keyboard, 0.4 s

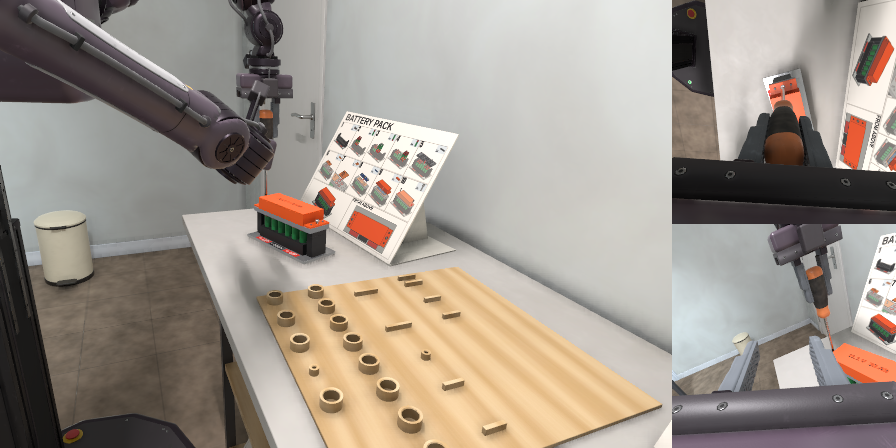R -172 137 795, -25 9 96, 94 26 22, 52. L -148 149 991, 1 100 1, 91 -1 42, 29. Base. Camera 389, 2 34 94, 100 -5 0

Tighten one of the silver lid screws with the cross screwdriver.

L> f4 q47 x29
